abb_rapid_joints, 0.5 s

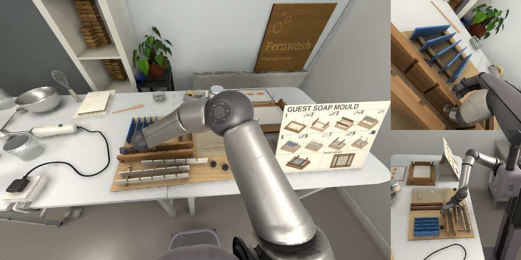R joints 122 -10 50 91 82 51 -75, 494 147 50, 0 0 -100, 100 0 0, 14, tips 13 28 103, 19 55 105, 5 54 104, -9 34 55. Torso joints 844. Base. Head -6 49. Camera 129 -8 564, 66 -6 -75, -10 -100 0
MoveAbsJ [121.7,-9.6,50.1,91.4,82.2,51.4,-74.6], vmax, fine, tool0;
g_MoveTo 13.9;
Set_thumb [12.9,28.1,103.2];
Set_index [19.4,54.8,104.5];
Set_middle [5.5,54.4,104.4];
Set_ring [-8.5,33.9,54.6];
Set_torso [844.1];
Set_base [0.0,0.0,0.0];
Set_head [-5.6,48.7];

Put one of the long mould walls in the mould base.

MoveAbsJ [121.7,-9.6,50.1,91.4,82.1,51.4,-74.6], vmax, fine, tool0;
g_MoveTo 9.7;
Set_thumb [12.9,27.6,104.2];
Set_index [19.8,50.3,105.5];
Set_middle [5.5,51.4,105.4];
Set_ring [-8.5,33.9,55.3];
Set_base [0.0,0.1,0.0];
